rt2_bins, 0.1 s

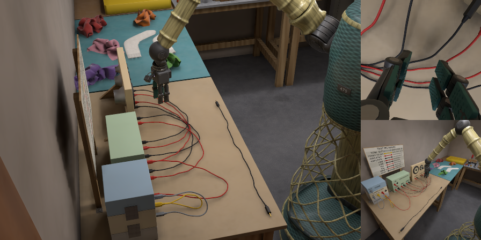R 643 -625 90, 1 -2 -100, -18 -98 2, 40. Base. Camera 1555 804 1193, -47 -66 -59, -80 60 -3

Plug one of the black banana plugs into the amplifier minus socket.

0 129 151 130 127 128 139 164 128 128 128
